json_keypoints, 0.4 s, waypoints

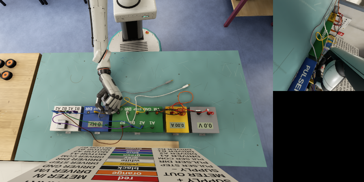R 848 -178 71, 81 -53 -27, 55 84 0, 0, tips 24 54 155, 26 77 157, 9 64 89, -15 62 79, -32 60 72. Base. Camera 983 15 774, -32 -2 -95, 8 100 -5
{"arm": {"points": [750.9, -114.7, 103.6, 842.0, -186.2, 70.7, 853.0, -169.4, 70.7], "thumb": [24.2, 53.7, 154.9], "index": [26.1, 77.2, 157.0], "middle": [9.4, 64.4, 88.6], "ring": [-14.7, 61.5, 78.8], "little": [-31.8, 60.2, 71.5]}, "base": [0.0, 0.0, 0.000]}

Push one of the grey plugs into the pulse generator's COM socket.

{"arm": {"points": [750.6, -115.0, 108.1, 841.9, -186.6, 75.9, 853.0, -169.6, 75.9], "thumb": [25.2, 56.8, 152.9], "index": [27.1, 73.2, 155.0], "middle": [9.4, 63.3, 92.1], "ring": [-14.7, 60.4, 81.9], "little": [-30.8, 58.2, 74.5]}}
